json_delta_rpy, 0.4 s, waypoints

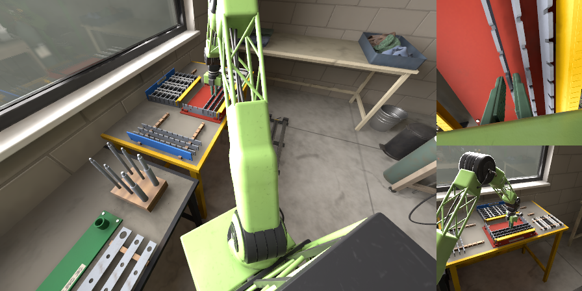R 852 -243 44, 0 0 -100, -76 -66 0, 15. Base. Camera 9 159 627, 58 -30 -76, -46 -89 0

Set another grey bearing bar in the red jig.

{"arm": {"position": {"x": -25.2, "y": 46.4, "z": 37.4}, "rotation": {"roll": 0.1, "pitch": 0.1, "yaw": 11.5}, "grip": 0.18}, "base": {"forward": -0.1, "left": 0.2, "turn_left": 0.0}}
